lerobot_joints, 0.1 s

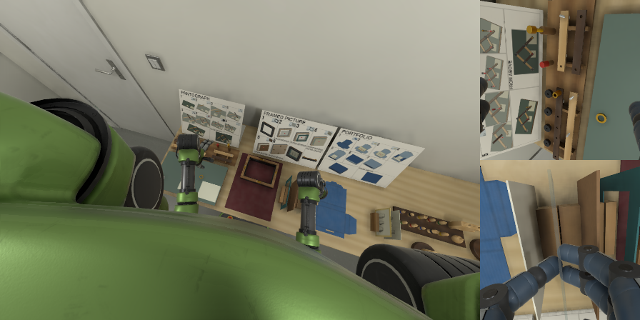R joints -9 -18 111 -40 -98 -86, 347 -248 169, 0 1 -100, -2 100 1, 0, tips 0 -6 144, 12 6 146, -12 7 146. L joints 21 -18 119 -3 -108 -22, 385 313 210, 53 -1 -85, -85 1 -53, 126, tips 0 75 145, 12 -74 147, -12 -74 147. Torso joints 818. Base. Camera 87 19 1017, 37 13 -92, 32 -95 0
{"right_j1.pos": -9.0, "right_j2.pos": -17.6, "right_j3.pos": 111.3, "right_j4.pos": -39.7, "right_j5.pos": -97.6, "right_j6.pos": -86.1, "right_grip.pos": 0, "right_thumb_x.pos": 0.0, "right_thumb_y.pos": -6.5, "right_thumb_z.pos": 144.0, "right_index_x.pos": 11.5, "right_index_y.pos": 6.4, "right_index_z.pos": 145.8, "right_middle_x.pos": -11.5, "right_middle_y.pos": 6.6, "right_middle_z.pos": 145.9, "left_j1.pos": 20.7, "left_j2.pos": -18.2, "left_j3.pos": 119.1, "left_j4.pos": -2.9, "left_j5.pos": -108.2, "left_j6.pos": -22.2, "left_grip.pos": 100, "left_thumb_x.pos": 0.0, "left_thumb_y.pos": 75.2, "left_thumb_z.pos": 145.4, "left_index_x.pos": 11.5, "left_index_y.pos": -74.1, "left_index_z.pos": 146.5, "left_middle_x.pos": -11.5, "left_middle_y.pos": -74.1, "left_middle_z.pos": 146.5, "t1.pos": 818.0, "forward.pos": 0.0, "left.pos": 0.0, "turn_left.pos": 0.0}

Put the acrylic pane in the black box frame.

{"right_j1.pos": -7.2, "right_j2.pos": -19.2, "right_j3.pos": 122.3, "right_j4.pos": -37.7, "right_j5.pos": -102.8, "right_j6.pos": -86.4, "right_grip.pos": 0, "right_thumb_x.pos": 0.0, "right_thumb_y.pos": 13.7, "right_thumb_z.pos": 131.7, "right_index_x.pos": 11.5, "right_index_y.pos": -10.5, "right_index_z.pos": 136.9, "right_middle_x.pos": -11.5, "right_middle_y.pos": -10.4, "right_middle_z.pos": 137.0, "left_j1.pos": 20.8, "left_j2.pos": -18.2, "left_j3.pos": 119.1, "left_j4.pos": -2.9, "left_j5.pos": -108.2, "left_j6.pos": -22.2, "left_grip.pos": 100, "left_thumb_x.pos": 0.0, "left_thumb_y.pos": 75.2, "left_thumb_z.pos": 145.4, "left_index_x.pos": 11.5, "left_index_y.pos": -74.1, "left_index_z.pos": 146.5, "left_middle_x.pos": -11.5, "left_middle_y.pos": -74.1, "left_middle_z.pos": 146.5, "t1.pos": 818.1, "forward.pos": 0.0, "left.pos": 0.0, "turn_left.pos": 0.0}
